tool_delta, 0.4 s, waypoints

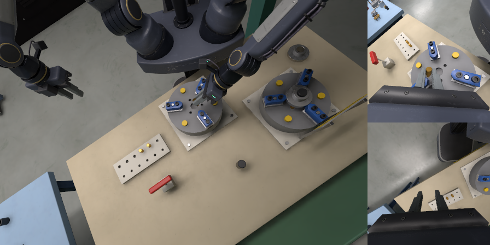R -483 470 274, 1 100 0, 99 -1 13, 32. L -63 599 272, -68 71 -15, 17 35 92, 15. Base. Camera 763, -18 94 29, 98 19 0

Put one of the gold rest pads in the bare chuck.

R500501500500500500500 L469532509496538453485 B500500500
